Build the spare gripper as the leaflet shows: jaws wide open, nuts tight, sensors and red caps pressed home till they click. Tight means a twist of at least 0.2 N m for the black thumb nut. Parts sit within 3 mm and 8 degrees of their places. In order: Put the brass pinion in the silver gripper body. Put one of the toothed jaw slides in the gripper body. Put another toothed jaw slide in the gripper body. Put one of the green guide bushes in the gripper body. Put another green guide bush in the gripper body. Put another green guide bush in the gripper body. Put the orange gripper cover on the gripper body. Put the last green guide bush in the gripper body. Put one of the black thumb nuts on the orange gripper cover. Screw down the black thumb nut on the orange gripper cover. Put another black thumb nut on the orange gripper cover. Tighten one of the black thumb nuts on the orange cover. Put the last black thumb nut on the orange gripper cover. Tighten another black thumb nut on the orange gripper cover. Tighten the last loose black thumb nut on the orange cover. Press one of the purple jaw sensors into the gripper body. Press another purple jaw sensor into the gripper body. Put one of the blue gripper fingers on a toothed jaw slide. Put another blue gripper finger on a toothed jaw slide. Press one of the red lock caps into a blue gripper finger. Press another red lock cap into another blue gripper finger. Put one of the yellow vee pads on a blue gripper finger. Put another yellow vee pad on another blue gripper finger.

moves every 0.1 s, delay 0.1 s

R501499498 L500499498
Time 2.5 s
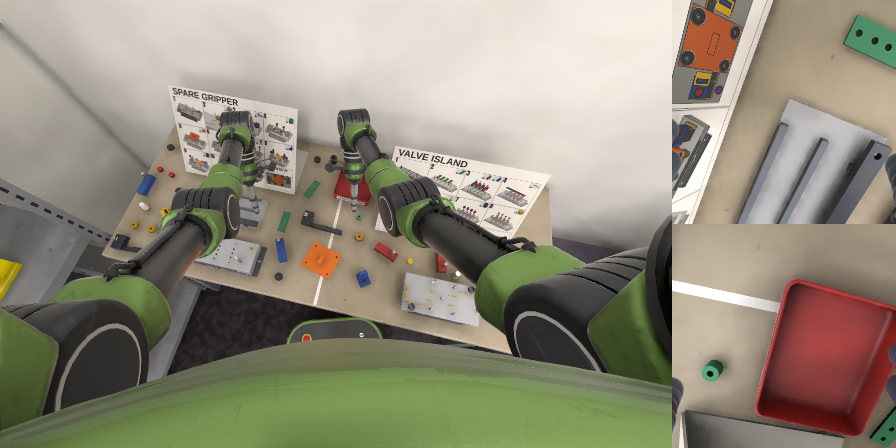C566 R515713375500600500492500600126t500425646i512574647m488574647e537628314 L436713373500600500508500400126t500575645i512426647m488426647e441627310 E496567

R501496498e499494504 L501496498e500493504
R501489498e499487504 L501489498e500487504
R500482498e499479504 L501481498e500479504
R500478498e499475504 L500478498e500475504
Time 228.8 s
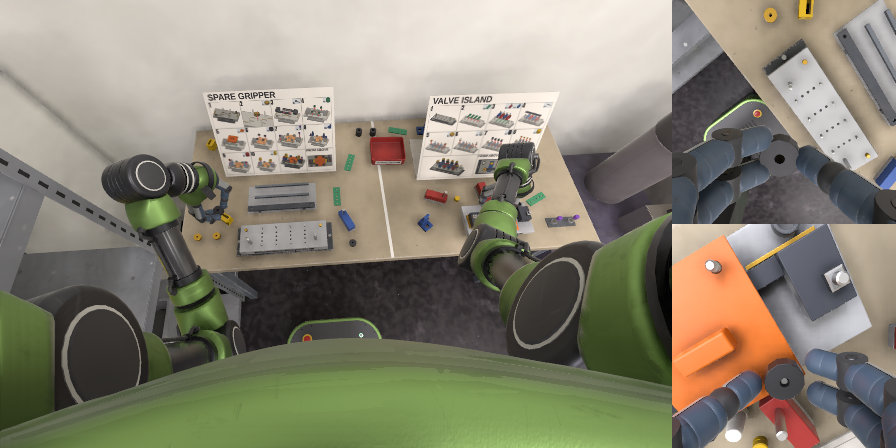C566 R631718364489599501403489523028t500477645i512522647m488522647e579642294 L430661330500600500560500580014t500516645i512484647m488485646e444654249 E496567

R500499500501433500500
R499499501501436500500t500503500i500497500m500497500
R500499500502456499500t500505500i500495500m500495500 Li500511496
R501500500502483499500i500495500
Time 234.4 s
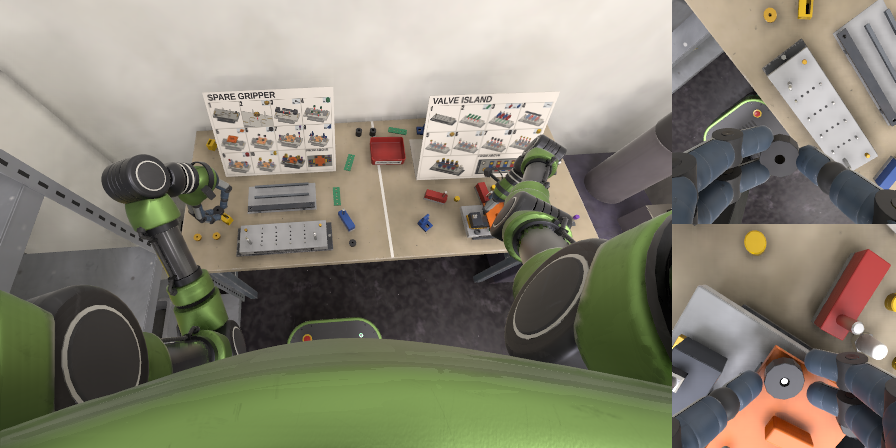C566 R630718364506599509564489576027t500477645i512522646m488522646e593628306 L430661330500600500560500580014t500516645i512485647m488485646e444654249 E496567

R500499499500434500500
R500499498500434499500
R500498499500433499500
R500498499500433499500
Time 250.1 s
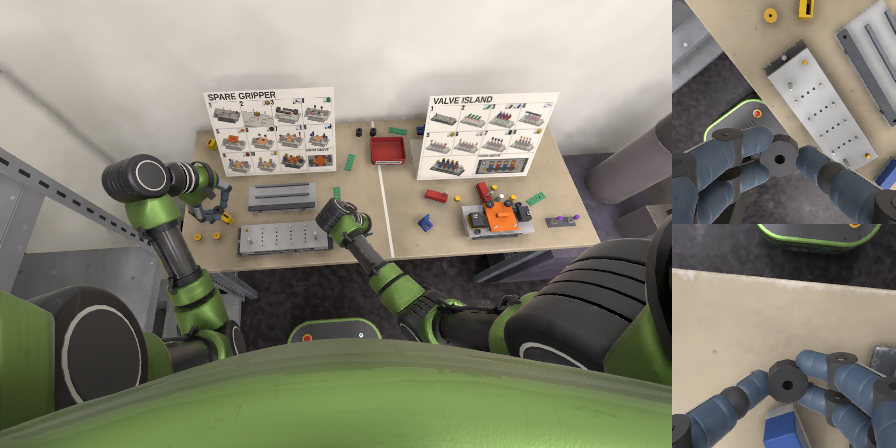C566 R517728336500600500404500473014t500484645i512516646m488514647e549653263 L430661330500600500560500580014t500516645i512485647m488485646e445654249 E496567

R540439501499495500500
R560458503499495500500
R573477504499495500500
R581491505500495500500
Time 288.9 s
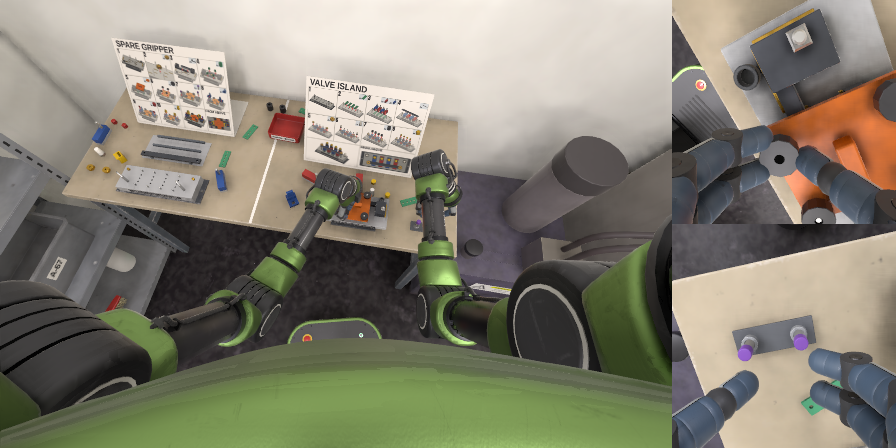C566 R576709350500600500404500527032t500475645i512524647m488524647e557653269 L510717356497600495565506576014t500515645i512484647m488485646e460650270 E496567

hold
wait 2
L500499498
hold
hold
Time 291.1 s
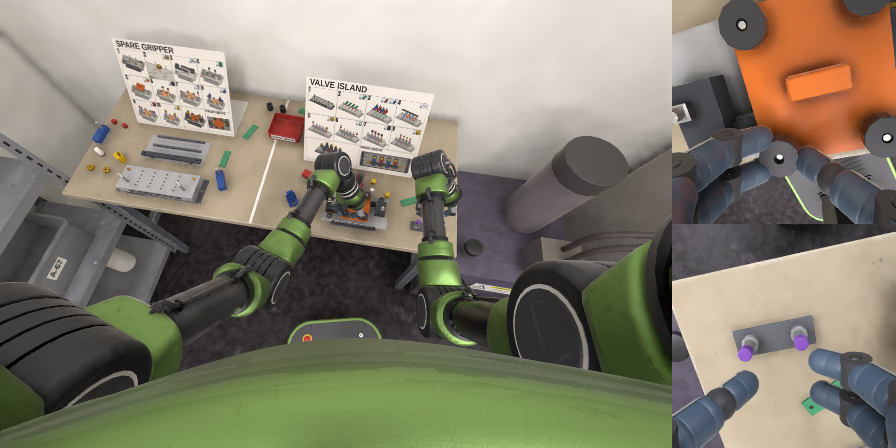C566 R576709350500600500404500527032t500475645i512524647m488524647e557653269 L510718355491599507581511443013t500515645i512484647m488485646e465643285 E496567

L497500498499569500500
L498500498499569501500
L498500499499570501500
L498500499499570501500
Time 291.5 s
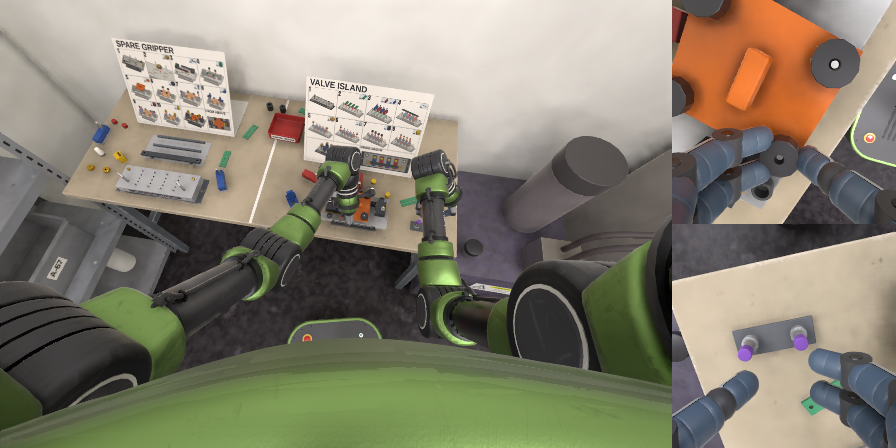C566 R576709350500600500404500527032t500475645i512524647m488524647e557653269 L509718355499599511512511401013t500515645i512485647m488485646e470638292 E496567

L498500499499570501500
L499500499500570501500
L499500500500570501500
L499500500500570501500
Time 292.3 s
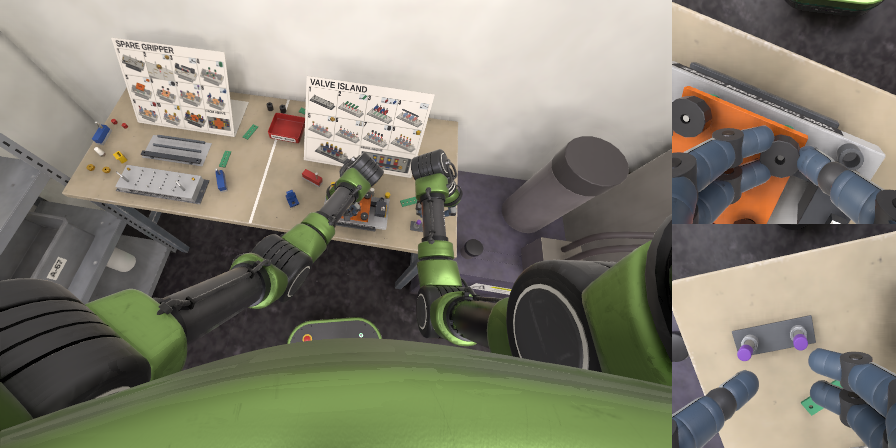C566 R576709350500600500404500527032t500475645i512524647m488524647e557653268 L509718356511599500401511498014t500516645i512485646m488485646e474640286 E496567

L501500499501570500500
L501500498501570500500
L502500498501570500500
L502500498501570500500
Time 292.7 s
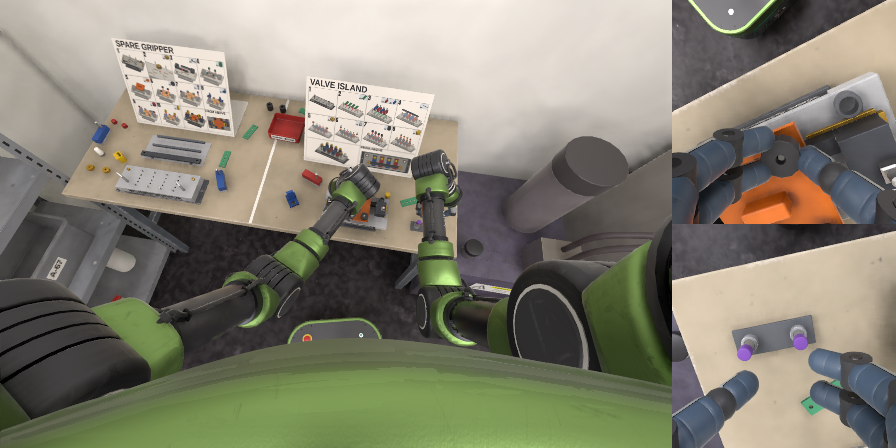C566 R577709350500600500404500527032t500475645i512524647m488524647e557653268 L509718356507599491432511573014t500516645i512486646m488486646e469645277 E496567

L501500498501569499500
L501500498501565499500t500487496i500511496m500509496
L501500498501547499500t500495499i500504499m500503499
Lt500501500i500499500m500499500
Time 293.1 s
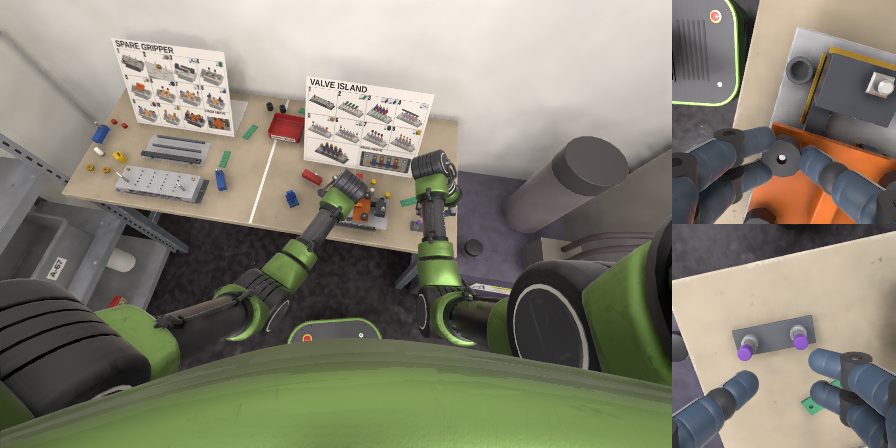C566 R576709350500600500404500527032t500475645i512524647m488524647e557653268 L509718356499599489508511599014t500517645i512486646m488486646e463648272 E496567

L499500498500491499500t500502500i500498500m500498500
L498499498500462499500t500503500i500497500m500497500
L498499498500443500500t500503500i500496500m500496500
L498499499501435500500t500503499i500495499m500495500
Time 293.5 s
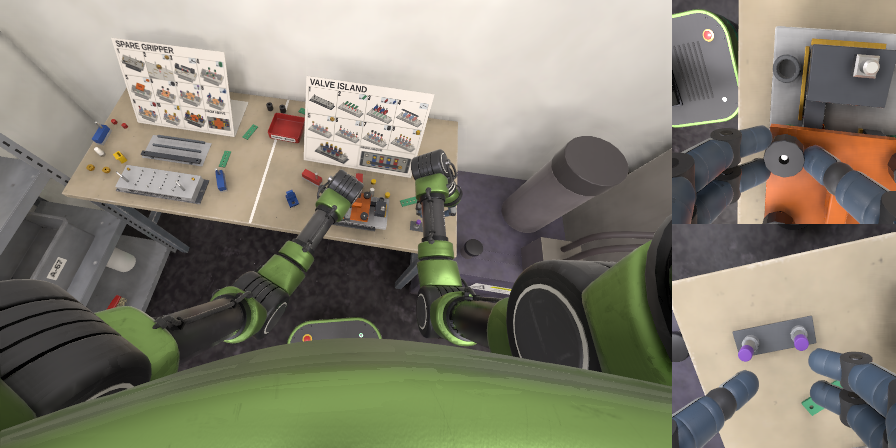C566 R576709350500600500404500527032t500475645i512524647m488524647e557653269 L509718356499599489510511599020t500521646i512483647m488484646e463649271 E496567

L498499499501432501500t500502499i500496500m500495500
L498498499501431501500
L498498499500431501500
L498499499500431501500t500499500
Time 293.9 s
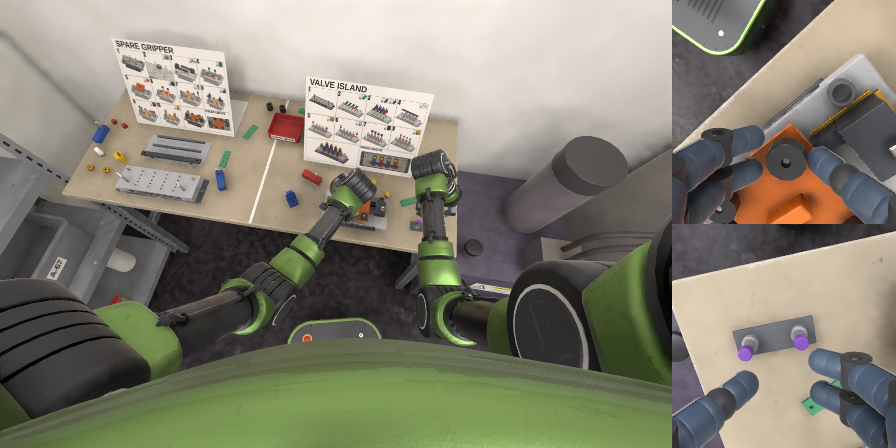C566 R576709350500600500404500527032t500475645i512524647m488524647e556653269 L509718355507599492436511576028t500524645i512479646m488479646e468646276 E496567

L499499499500431500500
L499499498500431500500
L499498497500431500500
L499498497499431501500
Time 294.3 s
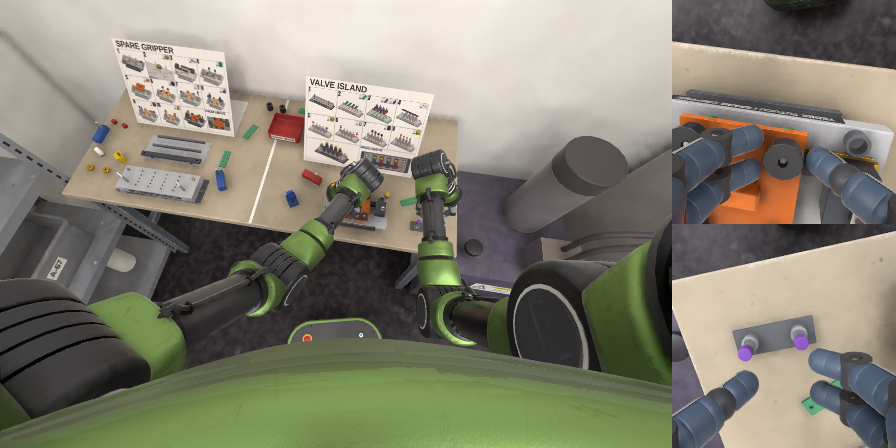C566 R576709350500600500404500527032t500475645i512524647m488524647e556653268 L509719355511599500401511503027t500523645i512479647m488478646e473641284 E496567

L499498498499431500500
L500499498499431500500
L499499498499447500500
L499499498499470500500
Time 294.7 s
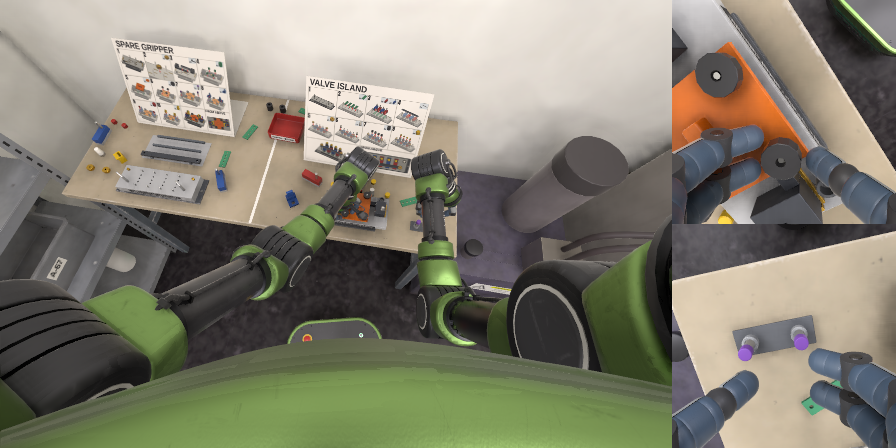C566 R576709350500600500404500527032t500475645i512524647m488524647e556653268 L509718355507599508431511428027t500523645i512479647m488478646e474636292 E496567

hold
hold
hold
L500499499500477500500
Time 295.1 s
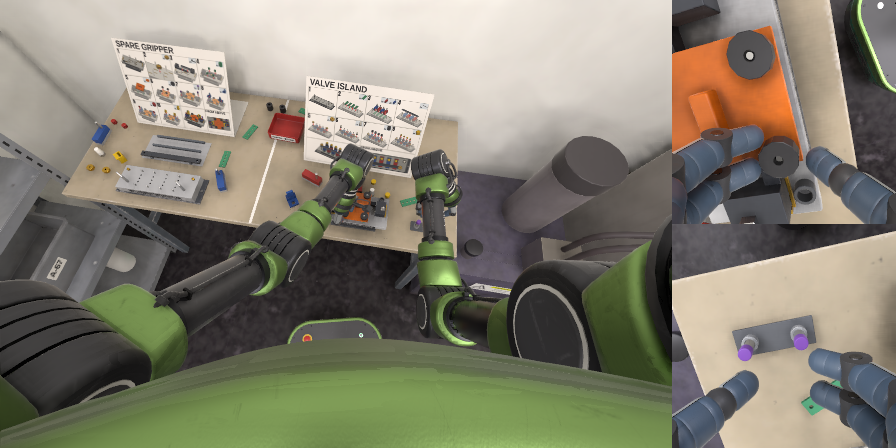C566 R576709350500600500404500527032t500475645i512524647m488524647e556653268 L509718355504600509452510413027t500523645i512479647m488478646e474635293 E496567

L501499499501454500500
L501499499500437500500
L500499498500432499500
L500499499500431499500
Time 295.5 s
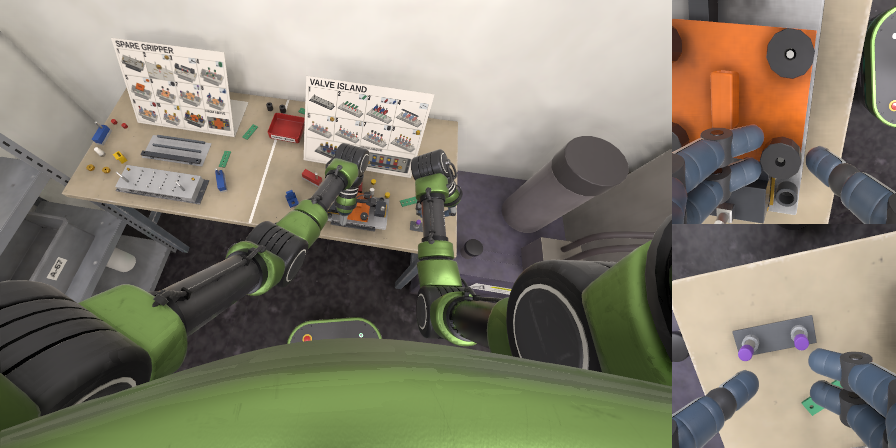C566 R576709350500600500404500527032t500475645i512524647m488524647e556653268 L509718355500599511493511401027t500523645i512479647m488478646e472636293 E496567

L500499499500431499500
L500499499500431499500
L500499499500431499500
L500499499500431499500
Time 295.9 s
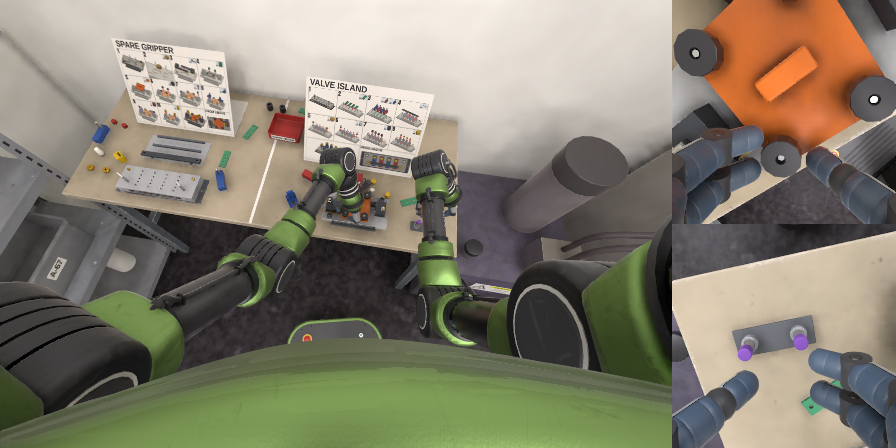C566 R576709350500600500404500527032t500475645i512524647m488524647e557653268 L510718355492599507569511428027t500523645i512479647m488478646e466641287 E496567

L500499500501431499500
L500500500501431500500
L499500500501431500500
L499499500501432500500
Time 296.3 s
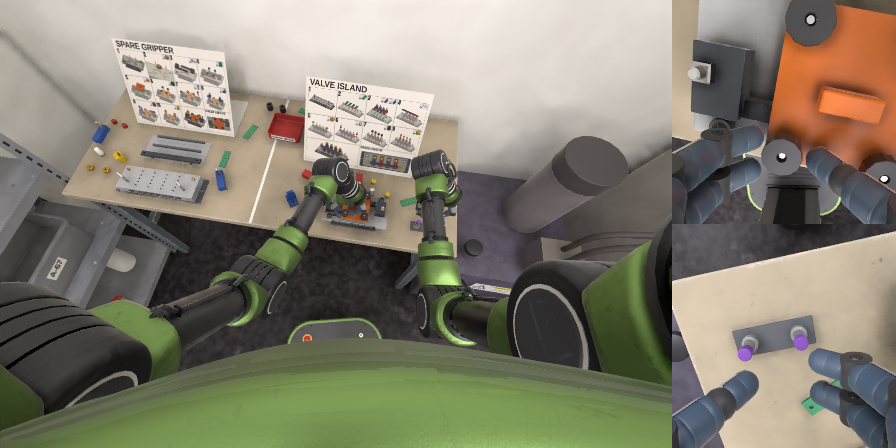C566 R576709350500600500404500527032t500475645i512524647m488524647e557653268 L510718355489599499599511503027t500523645i512479647m488478646e462646278 E496567

L499499501502436499500t500498500i500503500m500502500
L500499501502457499500t500496500i500505500m500504500
L501500500502483499500i500505500
L501500498501515500500t500496500i500505500m500504500
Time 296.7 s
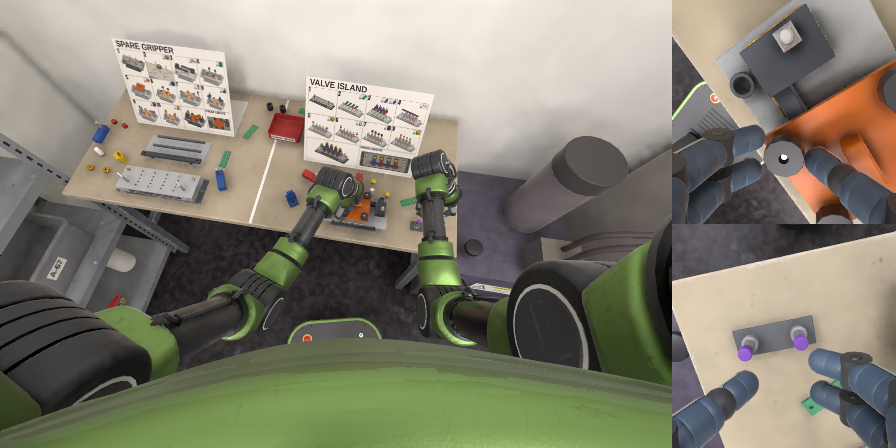C566 R576709350500600500404500527032t500475645i512524647m488524647e557653269 L509718356493599492571511570024t500521645i512481647m488480646e461649272 E496567

L500500497500539501500t500496501i500501500m500504501
L500500498500556500500t500501500
L500500498500565500500m500504500
L500500497500568499500m500506500
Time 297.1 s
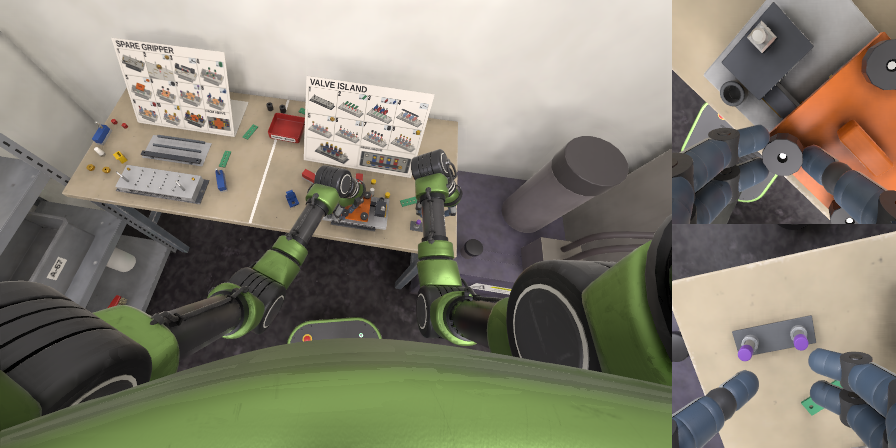C566 R576709350500600500404500527032t500475645i512524647m488524647e557653269 L510719355489599496594511533019t500520646i512482647m488484647e461647276 E496567

L500499497499569499500t500496499i500503499m500502499
L500498498499569499500t500490497i500508497m500506497
L500498499499570499500t500484494i500513495m500510495
L499498499499570500500t500483493i500515494m500512495
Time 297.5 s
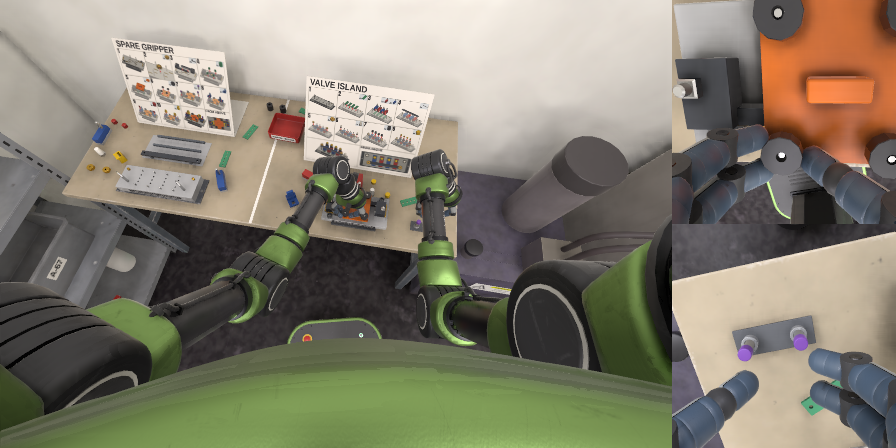C566 R577709350500600500404500527032t500475645i512524647m488524647e557653269 L510719355490599504592511463017t500518645i512482647m488487646e464644282 E496567

L499498499499569500500t500485494
L499498499499569500500i500515495m500512495
L499497499499569500500
L500497499500570501500
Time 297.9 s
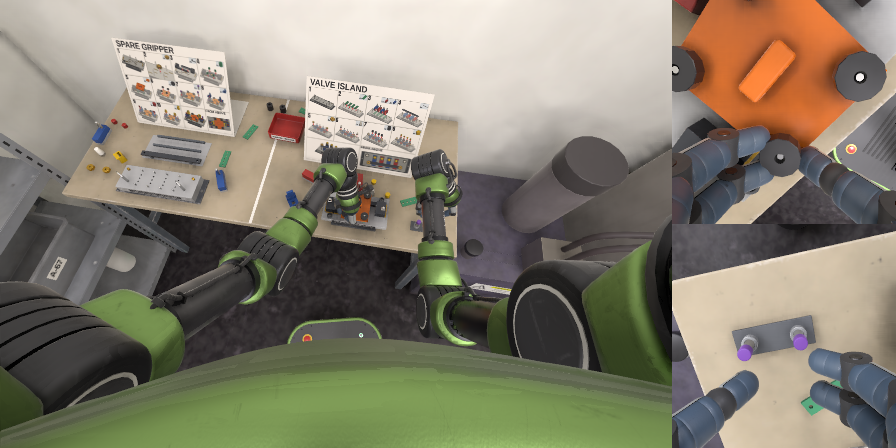C566 R577709350500600500404500527032t500475645i512524647m488524647e557653268 L509719355497599510534511407014t500516644i512483646m488487646e469639290 E496567

L500497499500570501500
L500497499500570501500
L500497499500569501500
L501498498500569501500
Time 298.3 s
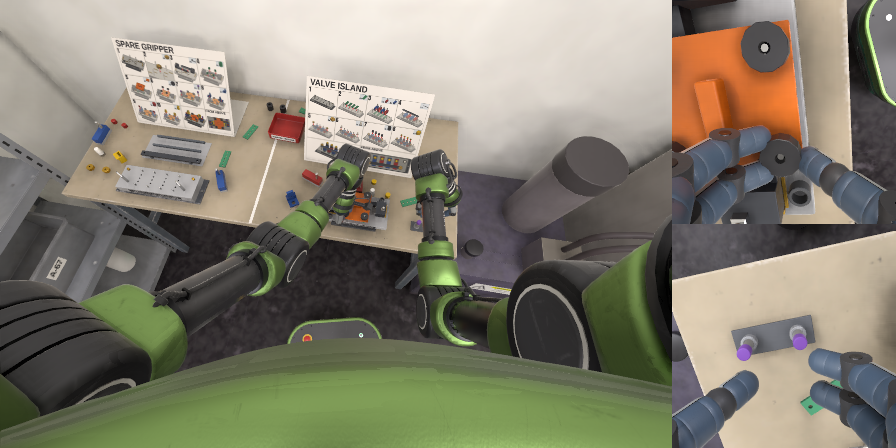C566 R577709350500600500404500527032t500475645i512524647m488524647e557653268 L509719355506599510453511412014t500516644i512483647m488487646e474636292 E496567

L501498498500570501500
L501497498501570501500
L501497498501570501500
L501498498501570501500
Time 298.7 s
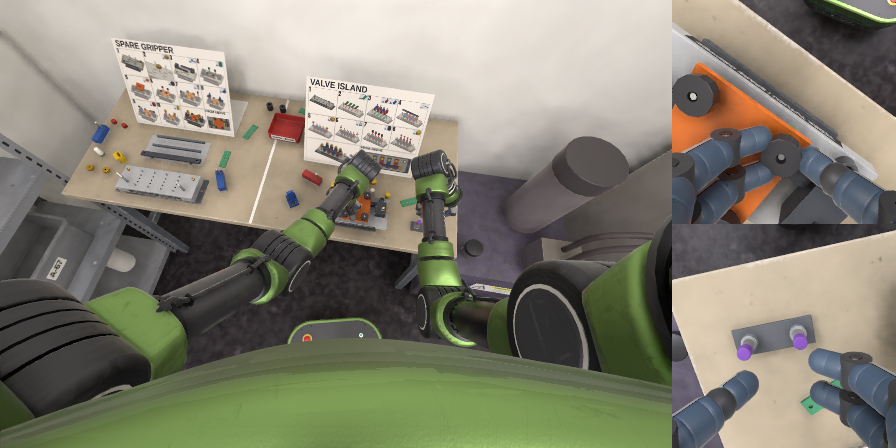C567 R577709350500600500404500527032t500475645i512524647m488524647e557653267 L509719355511599502404512475014t500517645i512484647m488488646e475638287 E496567

L501498497501570501500
L500498497502570501500
L500498497502570500500i500512496m500510496
L500498497501570500500
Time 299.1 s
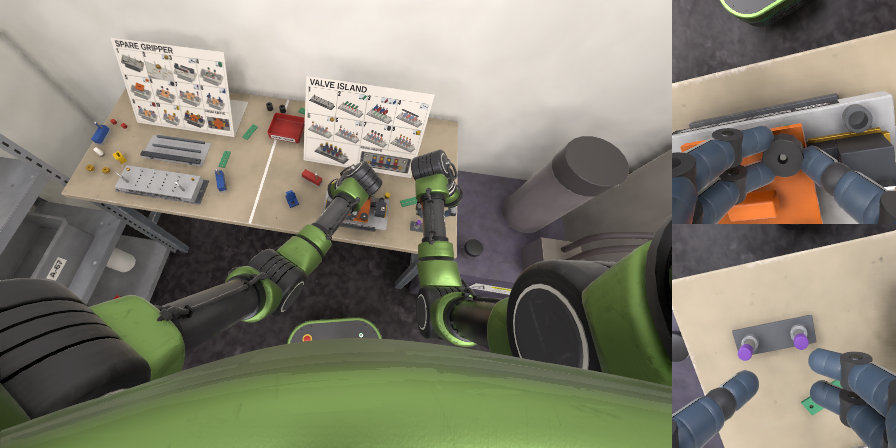C567 R576709350500600500404500527032t500475645i512524647m488524647e556653267 L509719355509599493417512555014t500518645i512485646m488489646e470644279 E496567

L500498498501570500500
L500498498501569500500
L499498498502566499500t500485494i500509496m500507497
L499498498502549499500t500494498i500504499m500503499
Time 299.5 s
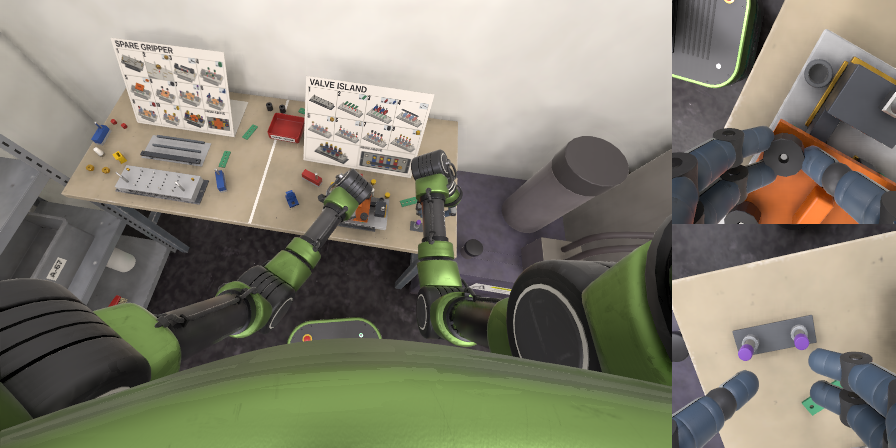C567 R576709350500600500404500527032t500475645i512524647m488524647e556653268 L509719355501599488486512598014t500518645i512485647m488489646e465648272 E496567

Lt500501500i500499500m500499500
L498498499501493499500t500502500i500498500m500498500
L497497499500464499500t500503500i500497500m500497500
L497498500500444499500t500503500i500496500m500496500
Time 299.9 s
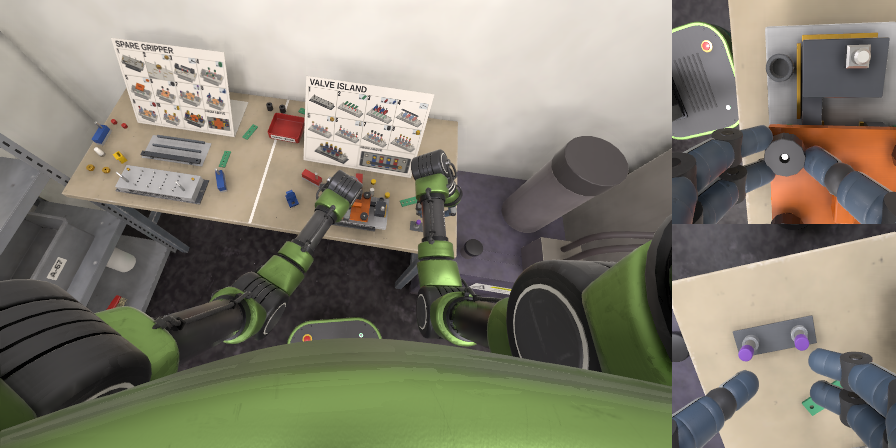C566 R576709350500600500404500527032t500475645i512524647m488524647e556653268 L509719356497599490524511596018t500521645i512484647m488488646e462649271 E496567

L498498500501436500500
L498499500501447501500t500501500
L499498501502468501500
Lt500498500
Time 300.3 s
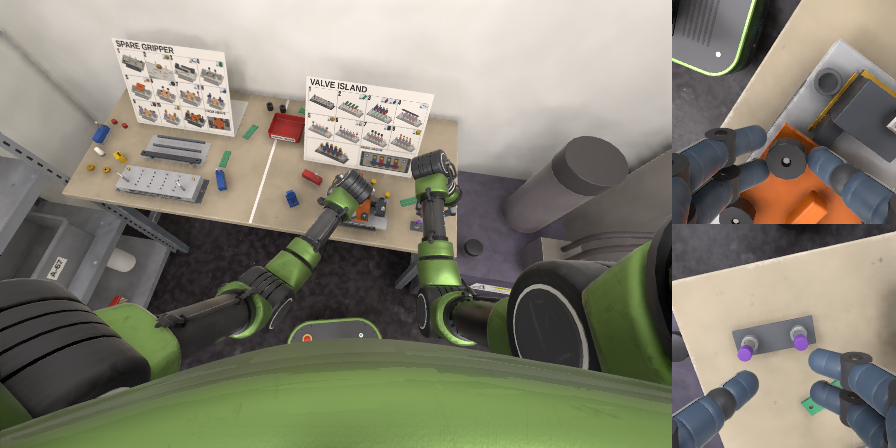C566 R576709350500600500404500527032t500475645i512524647m488524647e557653269 L509718356505599490459511590025t500524645i512480647m488484646e466647274 E496567

hold
hold
L500499499500496500500m500501499
L499499498500477500500
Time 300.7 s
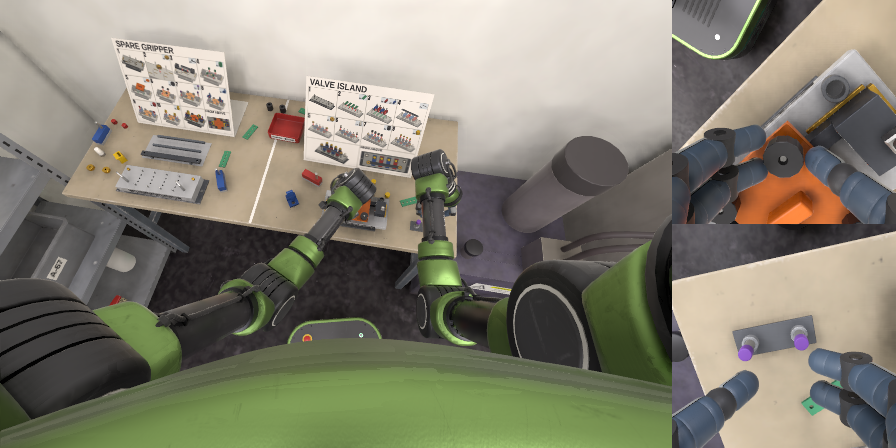C566 R576709350500600500404500527032t500475645i512524647m488524647e556653269 L509718356505600492448510585024t500522645i512480647m488483646e467647275 E496567

L499499498500455500500
L498499498500439500500
L499499498500433500500
L499499498500432500500
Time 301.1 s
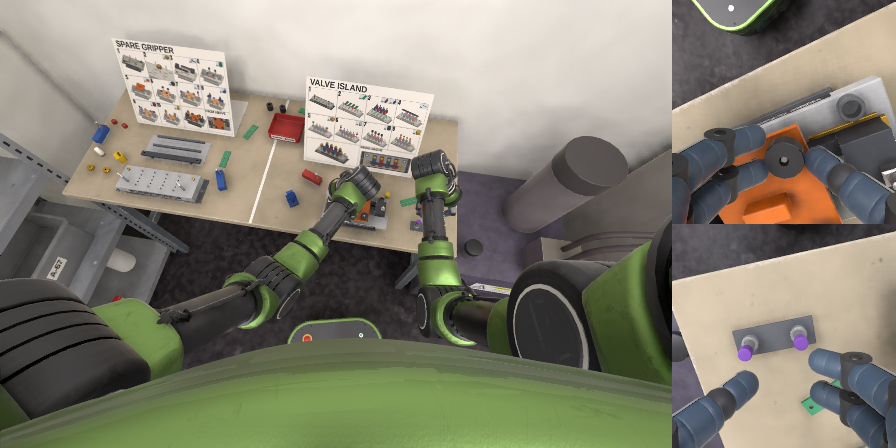C566 R576709350500600500404500527032t500475645i512524647m488524647e556653269 L509718356510599495412511547023t500522645i512480647m488483646e471643281 E496567

L498499497500431500500
L498499497499431500500
L498499497499431500500
L499498498499431500500
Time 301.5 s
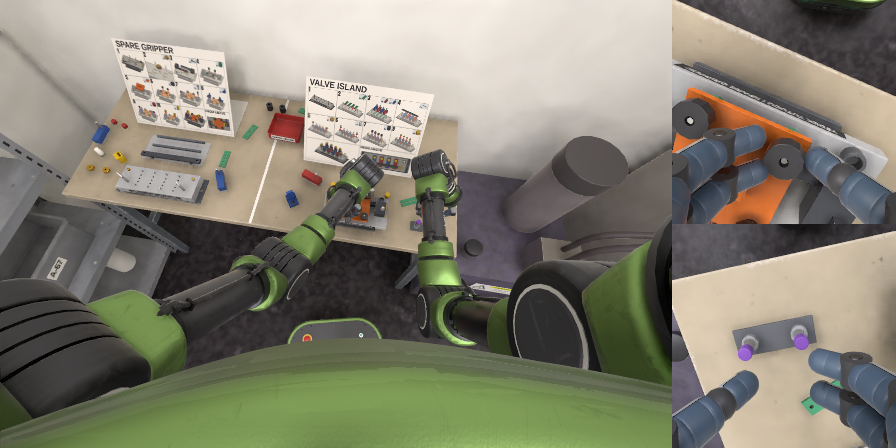C566 R576709350500600500404500527032t500475645i512524647m488524647e556653268 L509719355511599504404511476023t500522645i512480647m488483646e474639287 E496567

L499499498499431500500m500501500
L500499498499431500500m500502500
L500499497499431500500
L500499498499431500500
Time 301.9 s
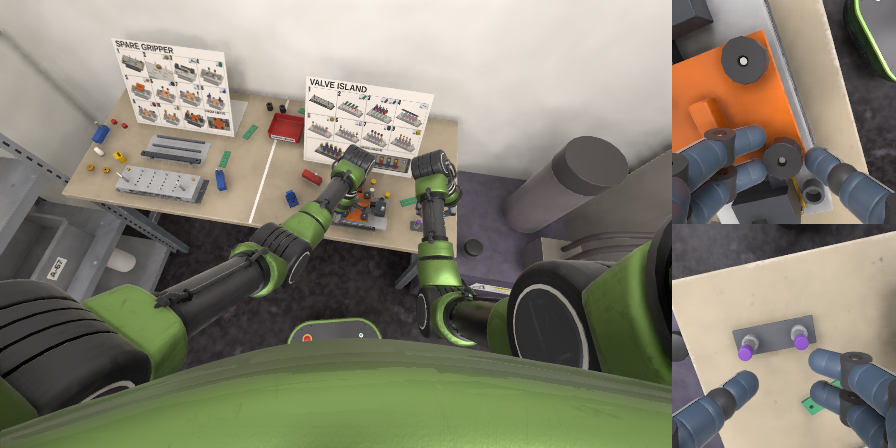C566 R576709350500600500404500527032t500475645i512524647m488524647e556653268 L509718355505599510453511412024t500522645i512480647m488482646e474636293 E496567

L500499498500431499500
L500499499500431499500m500503499
L500499498500431499500
L500499499500430499500
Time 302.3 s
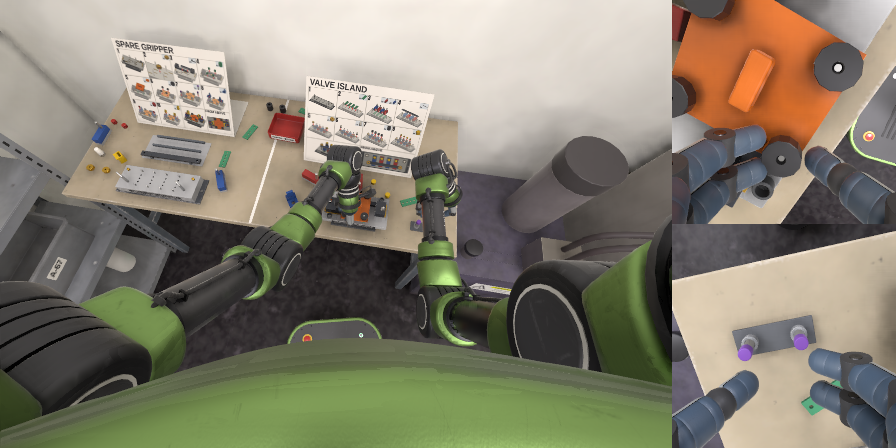C566 R576709350500600500404500527032t500475645i512524647m488524647e556653268 L509718355495599510533511406024t500522645i512480647m488482646e469638291 E496567

L501499499501430499500m500503499
L501499500501431499500
L500500500501431499500
L500500501501431499500
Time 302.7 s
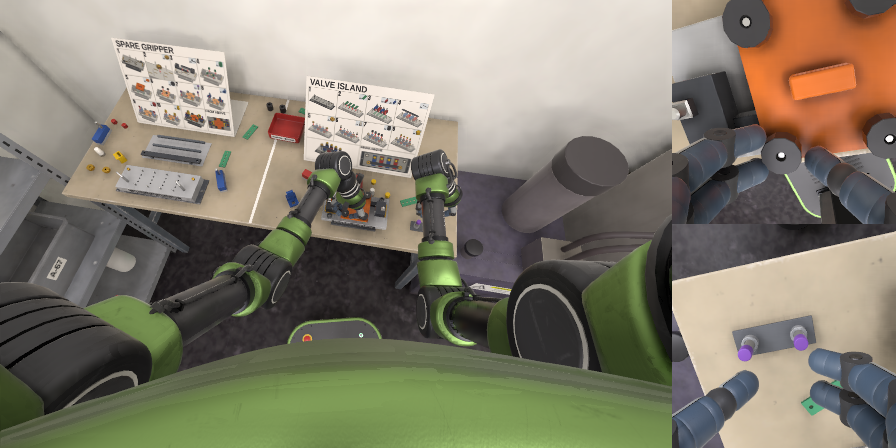C566 R576709350500600500404500527032t500475645i512524647m488524647e557653268 L510718355489599502595511472023t500522645i512480647m488484646e463645280 E496567

L500499501501431499500
L500499501502432499500m500499500
L500499501502436500500t500497500i500504500m500498501
L500499500502457499500t500495500i500506500m500498501
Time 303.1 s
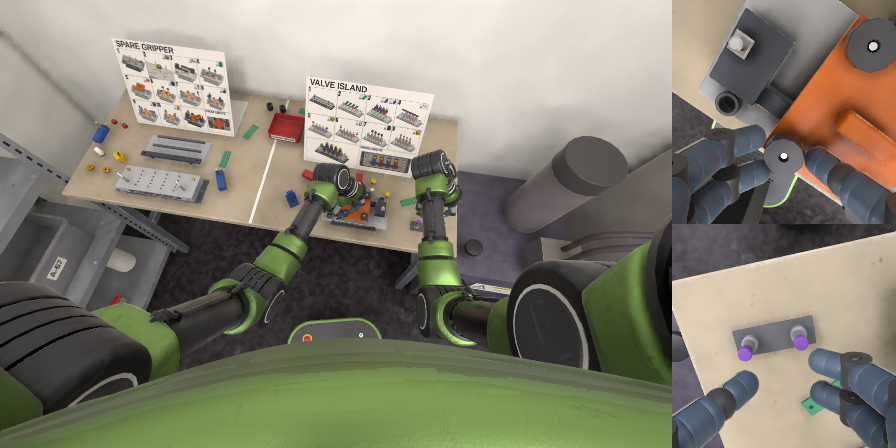C566 R576709350500600500404500527032t500475645i512524647m488524647e557653269 L509718356491599493585511552023t500522645i512480647m488484645e461648273 E496567

L500500499501483499500m500498501
L500500498501515500500t500498500i500501499
L500500498500539501500t500495498i500506498m500504499
L500500497500556500500t500488495i500511496m500509497
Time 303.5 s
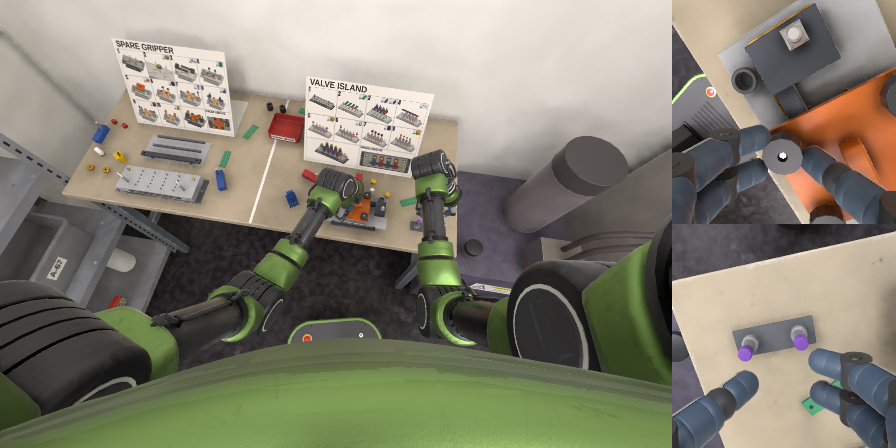C566 R576709350500600500404500527032t500475645i512524647m488524647e557653269 L510718356493599493573510568019t500519646i512483647m488483646e461649272 E496567

L500500497500565500500t500483492i500515494m500513495
L500500497500568499500t500484493i500513495m500510496
L500499497499569499500i500514495
L499499497499569499500m500510497
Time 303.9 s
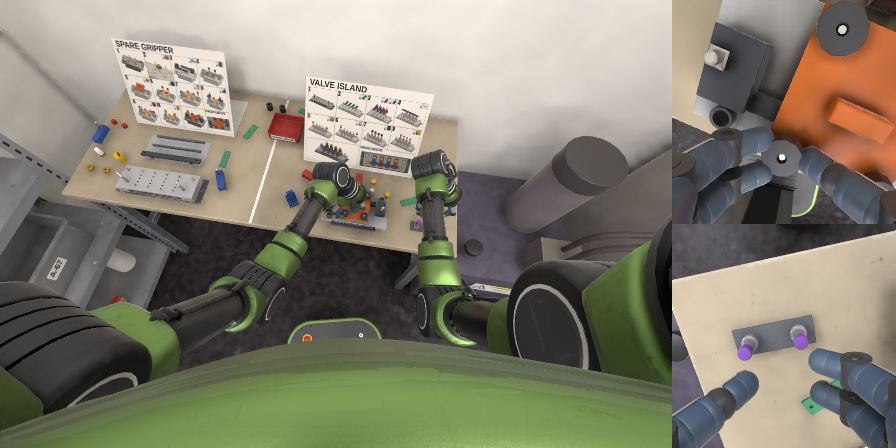C566 R576709350500600500404500527032t500475645i512524647m488524647e556653268 L510719355489599500599511503014t500517644i512485646m488486645e462647277 E496567

L499499497499569499500
L499499497499569499500
L499499497499569500500
L499499497499569500500
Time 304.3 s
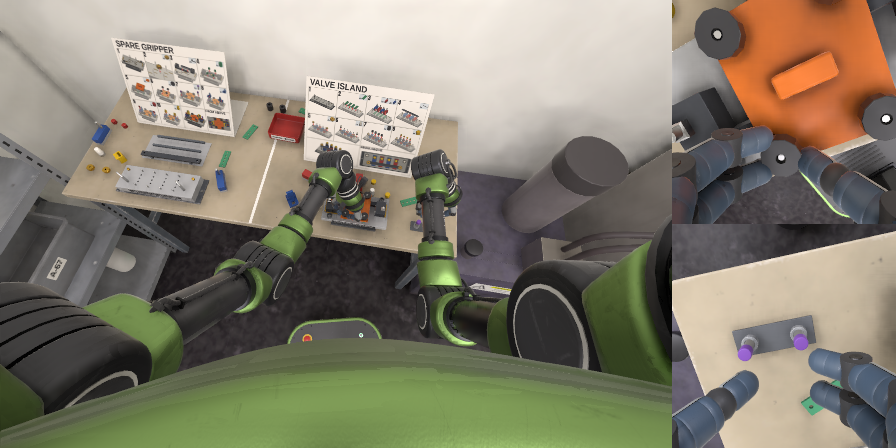C566 R576709350500600500404500527032t500475645i512524647m488524647e557653268 L509719355494599509561511421014t500516644i512484647m488486646e467640288 E496567

L498499498499569500500
L498498498499569501500
L499498498499569501500
L499499498500569501500
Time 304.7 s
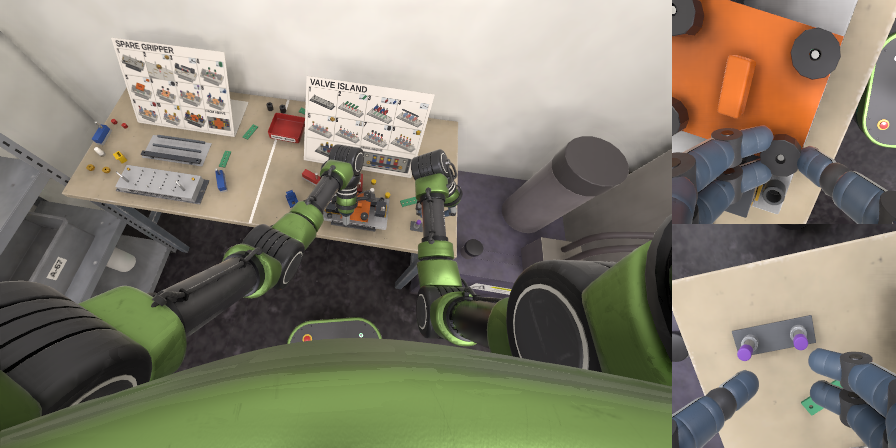C566 R576709350500600500404500527032t500475645i512524647m488524647e557653268 L509719355501599511493511401014t500516644i512484647m488486646e471637292 E496567

L499499499500570501500
L499499499500570501500
L499498499500570501500
L500499499500570501500
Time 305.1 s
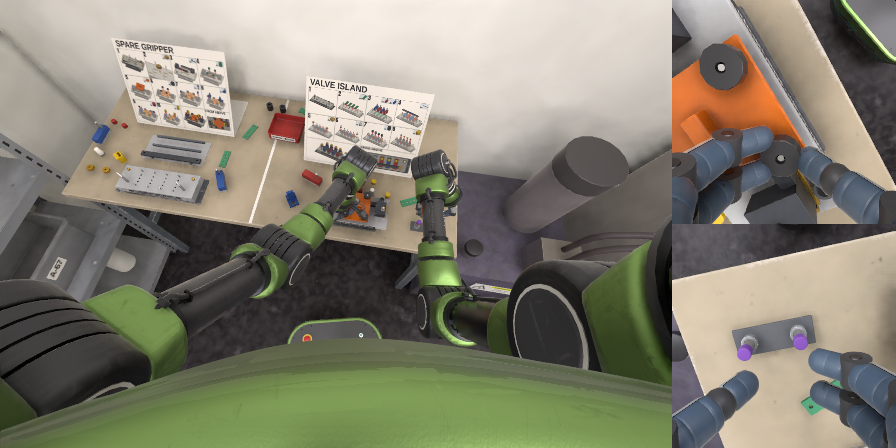C566 R576709350500600500404500527032t500475645i512524647m488524647e557653268 L509719355509599506422511439014t500516644i512485647m488486646e475636291 E496567

L500499499501570501500
L500499499501570500500
L500499499501570500500
L501499499501570500500
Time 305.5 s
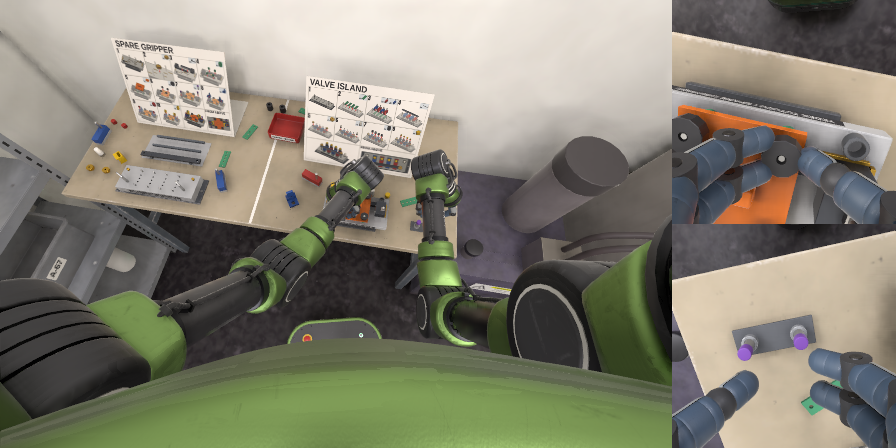C567 R576709350500600500404500527032t500475645i512524647m488524647e557653268 L509719355511599497402511517014t500517644i512485646m488486646e473641283 E496567

L501499498502567500500
L500498498502549500500
hold
hold
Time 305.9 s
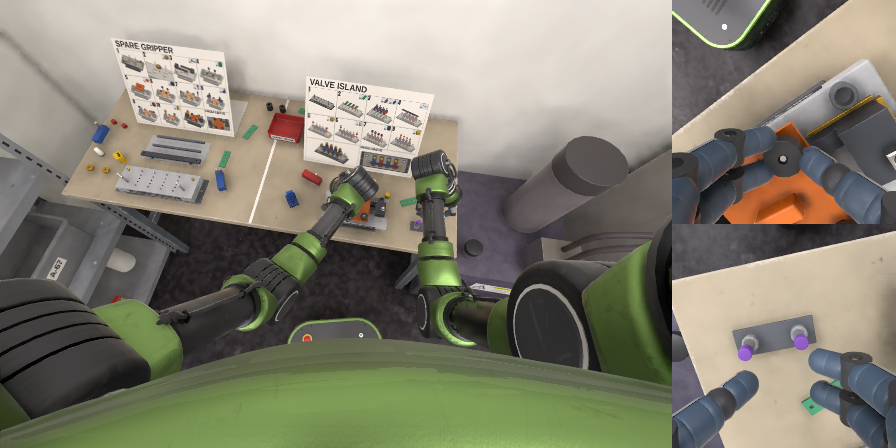C566 R576709350500600500404500527032t500475645i512524647m488524647e556653268 L509719356506599490442511580014t500518644i512486646m488487646e468646276 E496567

L499499498501503499500
L499499498501501499500
hold
L499499498501502500500
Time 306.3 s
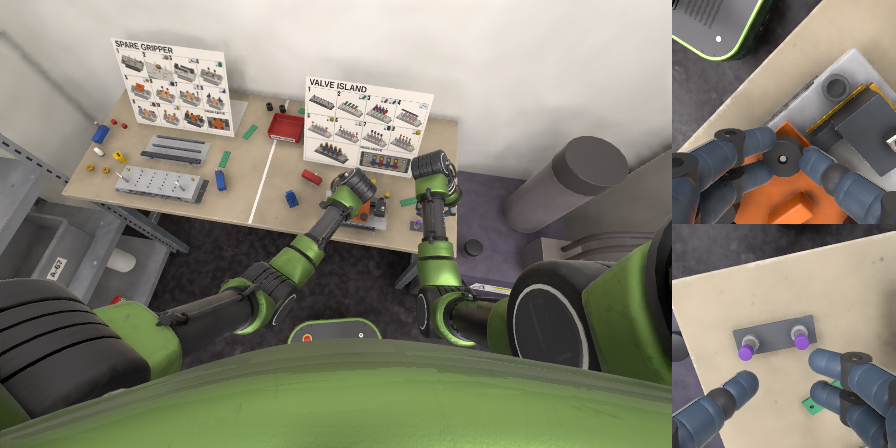C566 R576709350500600500404500527032t500475645i512524647m488524647e556653268 L509719356505599491449511585014t500518644i512486646m488487646e467646275 E496567

L500499498500521499500
L500499498500543499500
L501499498500559499500
L501499498501564499500t500487495i500510496m500508496
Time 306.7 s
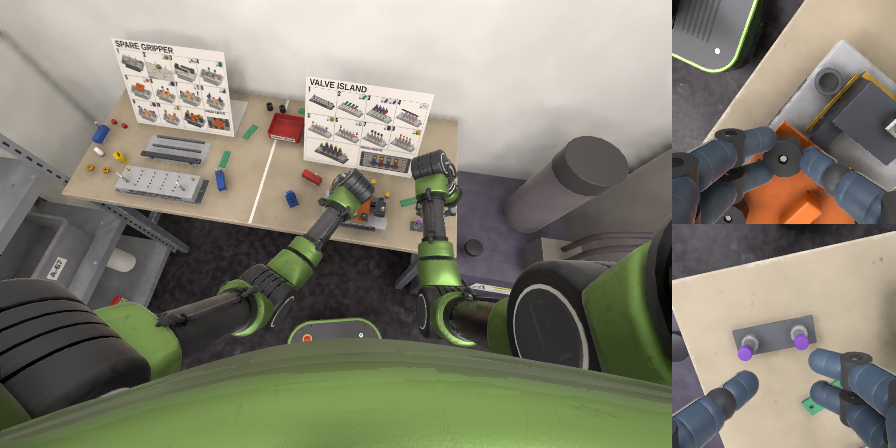C566 R576709350500600500404500527032t500475645i512524647m488524647e556653268 L509719355502599488477512597014t500518644i512486646m488487646e464648272 E496567

L500498498502549499500t500494499i500504499m500503499
L500498499t500501500i500499500m500499500
L499498499501494499500t500501500i500498500m500498500
L499498499500464499500t500502499i500497500m500496500
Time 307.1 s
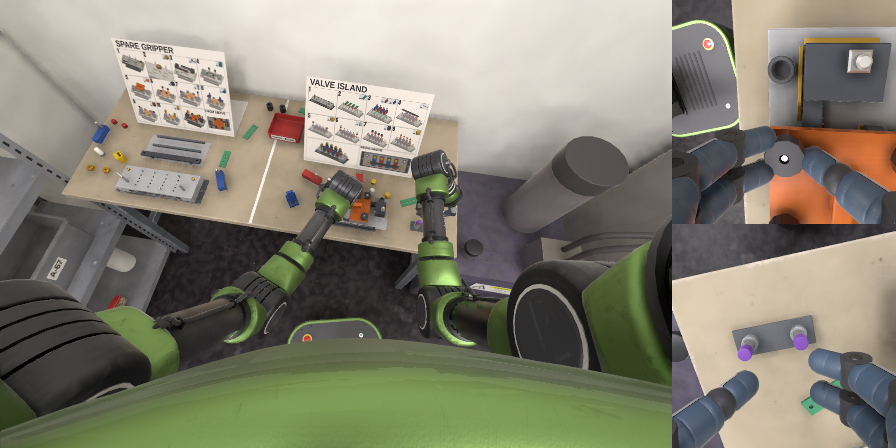C566 R576709350500600500404500527032t500475645i512524647m488524647e557653268 L509719356496599490527511596016t500520645i512486647m488487646e462649271 E496567

L499498499501444499500t500502499i500496500m500496500
L498499500501436500500
L498499500501434500500
L498498500501434500500
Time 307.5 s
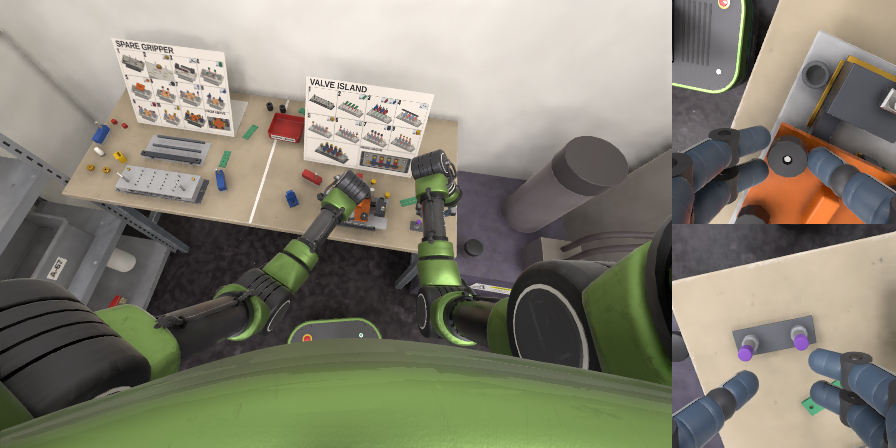C566 R576709350500600500404500527032t500475645i512524647m488524647e556653269 L509719355503599489474512596024t500523644i512482647m488483646e465648273 E496567

L498498499501433501500t500499501i500497500m500497501
L499498499501433501500i500497500m500497501
L500498499500433501500t500500501i500497500m500497501
L500499498500434501500m500498500
